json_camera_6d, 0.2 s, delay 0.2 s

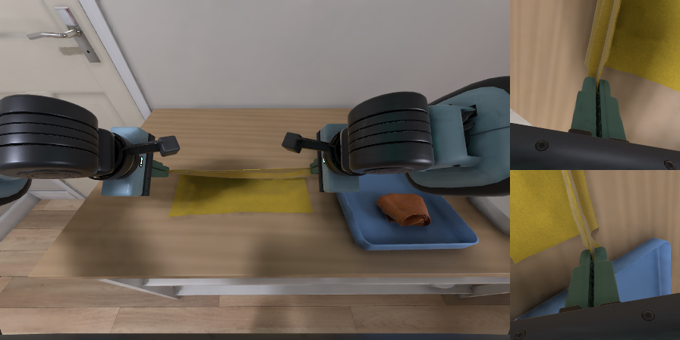R 139 -4 388, 0 14 99, 0 -99 14, 2. L -210 3 385, 1 16 99, 0 99 -16, 2. Base. Head 0 49. Camera 1141, 0 -66 -75
{"right": {"position": [0.139, -0.004, 0.388], "rotation": [-1.000, -0.001, 0.000, 0.001, -0.990, 0.143], "gripper": 0.002}, "left": {"position": [-0.210, 0.003, 0.385], "rotation": [1.000, 0.002, -0.009, -0.004, 0.987, -0.160], "gripper": 0.002}, "base": [0.000, 0.000, 0.000], "head": [0.000, 0.849]}

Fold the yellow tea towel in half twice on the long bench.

{"right": {"position": [0.140, 0.030, 0.389], "rotation": [-1.000, 0.000, 0.008, 0.001, -0.985, 0.171], "gripper": 0.000}, "left": {"position": [-0.210, 0.034, 0.386], "rotation": [1.000, 0.007, -0.004, -0.008, 0.975, -0.221], "gripper": 0.000}, "base": [0.000, 0.000, 0.000], "head": [-0.001, 0.848]}
